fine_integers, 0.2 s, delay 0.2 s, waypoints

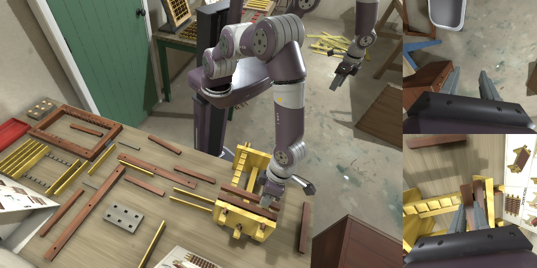R 469 -334 199, 6 -12 -99, 46 -88 14, 20. L 333 329 274, 0 0 -100, 0 100 0, 44. Base. Camera 549 -688 845, -50 43 -75, 64 77 2
46857,-33450,19935,29176,7238,435,2044,33263,32858,27395,67,31411,-36,4433,0,0,0

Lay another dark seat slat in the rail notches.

46806,-33459,19327,29174,7232,421,43,33284,32858,27387,-47,31434,61,4433,3,1,0
